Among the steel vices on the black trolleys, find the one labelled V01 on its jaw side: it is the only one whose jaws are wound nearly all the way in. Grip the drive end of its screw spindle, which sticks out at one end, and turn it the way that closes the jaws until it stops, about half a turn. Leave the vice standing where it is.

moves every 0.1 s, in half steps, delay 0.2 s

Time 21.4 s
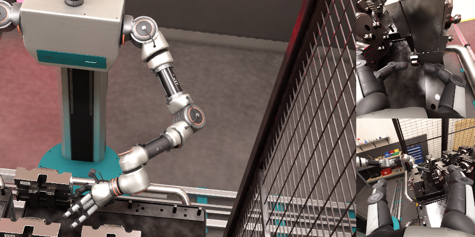C546 R373814517598507484483515403126t500425645i523574647m500574647r477574647e317849602 L457869507412547493504522597029t500524629i523398629m500477631r477398629e550844585

L498500499538502499500
L498498499529500498500
L500500500513500498500
L500500500
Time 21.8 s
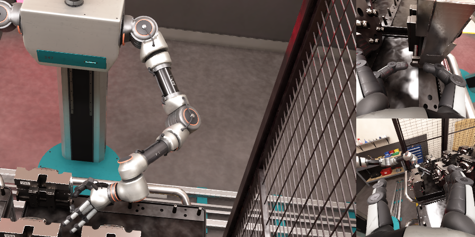C546 R373814517598507484483515403126t500425645i523574647m500574647r477574647e317849602 L457869507412548507505495600029t500524629i523398629m500477631r477397629e544841581

hold
hold
Lt500495500m500505500
L499500497
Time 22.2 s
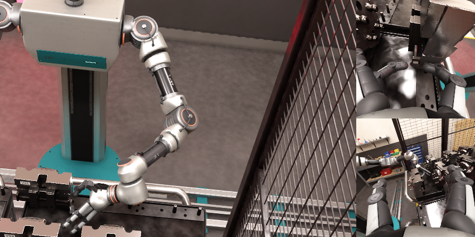C546 R373814517598507484483515403126t500425645i523574647m500574647r477574647e317849602 L457869507413548508505492600029t500524629i523398629m500477631r477397629e544840580

Lm500505500
Lt500497500m500505500
Lt500497500m500505500
Lm500505500
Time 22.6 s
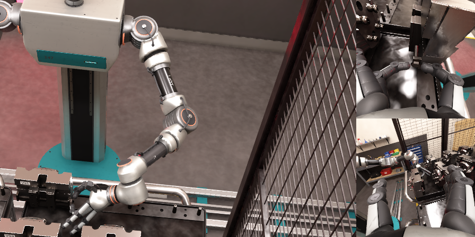C546 R373814517598507484483515403126t500425645i523574647m500574647r477574647e317849602 L457869507413548508505492600019t500520629i523398629m500483631r477397629e544840580

Lt500497500m500505500
Lt500496500m500500499
Lt500496499m500500499
Lt500498498m500507497r500501501
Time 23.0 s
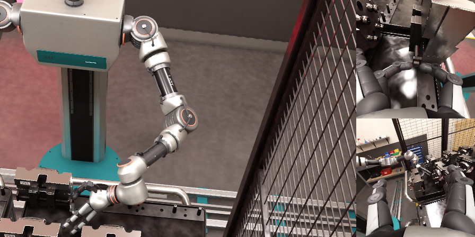C546 R373814517598507484483515403126t500425645i523574647m500574647r477574647e317849602 L457869507413548508505492600013t500517630i523398629m500486631r477398629e544840580

Li500503502r500503503
L498502499498500499500i500504503m500508497r500504504
L499500502486500501500t500498498i500504504r500505504
L498500503471500502500t500496498i500503503m500508496r500502502
